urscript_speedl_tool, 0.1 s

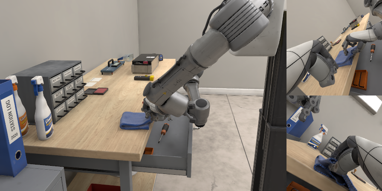R 18 487 1145, -78 62 10, -61 -79 8, 8, tips 17 38 134, 25 62 136, 7 63 135, -11 44 71. L 24 432 1001, -20 88 42, 38 47 -80, 0, tips 23 -48 87, 19 -52 135, 7 -47 80, -11 -43 71. Camera 688, -1 32 95, 100 3 0

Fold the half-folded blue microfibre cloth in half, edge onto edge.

speedl(in_tool([-0.007, 0.003, -0.008, 0.00, 0.00, 0.00]), a=5) # right
rq_move(255) # right
set_thumb([0.000, 0.000, 0.000]) # right
set_index([0.000, -0.019, 0.000]) # right
set_middle([0.000, -0.017, 0.000]) # right
set_ring([0.000, 0.000, 0.000]) # right
speedl(in_tool([0.000, 0.000, 0.000, 0.00, 0.00, 0.00]), a=5) # left
rq_move(255) # left
set_thumb([0.000, 0.000, 0.000]) # left
set_index([0.000, 0.000, 0.000]) # left
set_middle([0.000, 0.000, 0.000]) # left
set_ring([0.000, 0.000, 0.000]) # left
